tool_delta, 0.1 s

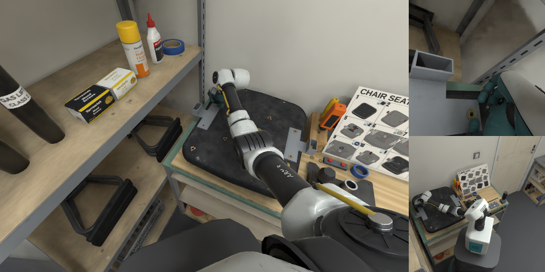R 59 573 659, 0 100 0, -57 0 82, 15, tips 17 25 106, 17 68 108, 6 44 74, -10 40 66, -22 39 59. Base. Head -20 50. Camera 677, 0 78 63, 100 0 0

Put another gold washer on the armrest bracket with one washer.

R500501485500500500499t500500500i500501500m500500499r500500499l500500500 B500500500
